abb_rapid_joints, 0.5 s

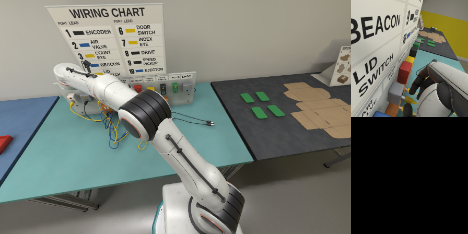R joints -47 40 61 -79 118 108, 630 354 992, 37 -1 -93, -3 -100 0, 12, tips 24 43 154, 24 91 157, 9 62 104, -14 57 92, -30 56 84. Torso joints 431. Base. Head -8 49. Camera 19 148 1495, 65 -9 -75, -14 -99 0
MoveAbsJ [-46.9,40.1,60.7,-78.6,118.3,107.6], vmax, fine, tool0;
g_MoveTo 11.9;
Set_thumb [24.3,43.1,154.2];
Set_index [24.4,91.2,156.7];
Set_middle [8.9,61.5,104.1];
Set_ring [-13.8,57.4,92.3];
Set_little [-30.2,55.9,83.5];
Set_torso [431.1];
Set_base [0.0,0.0,0.0];
Set_head [-7.8,48.6];

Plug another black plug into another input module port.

MoveAbsJ [-47.5,37.7,61.8,-79.8,120.4,106.1], vmax, fine, tool0;
Set_thumb [23.7,42.7,154.9];
Set_index [24.6,91.2,156.9];
Set_middle [8.7,62.3,105.0];
Set_ring [-13.9,57.4,93.3];
Set_little [-29.5,55.1,85.0];
Set_base [0.1,0.0,0.0];
Set_head [-7.6,48.6];
